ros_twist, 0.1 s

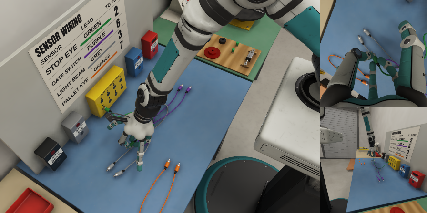R 523 293 111, 21 27 -94, -33 -88 -33, 16, tips 0 -14 143, 89 -29 145, 13 12 145, -12 12 145, -95 -31 143. Base. Camera 207 618 958, 30 -49 -82, -86 -51 -1

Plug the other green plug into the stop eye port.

twist: {linear: {x: 0.059, y: 0.032, z: 0.000}, angular: {x: 0.04, y: -0.18, z: -0.53}}
gripper: {position: 0.002}
thumb: {thumb_x: 0.000, thumb_y: 0.000, thumb_z: 0.000}
index: {index_x: 0.000, index_y: 0.000, index_z: 0.000}
middle: {middle_x: 0.000, middle_y: 0.000, middle_z: 0.000}
ring: {ring_x: 0.000, ring_y: 0.000, ring_z: 0.000}
little: {little_x: 0.000, little_y: 0.000, little_z: 0.000}
cmd_vel: {linear: {x: 0.000, y: 0.000}, angular: {z: 0.00}}
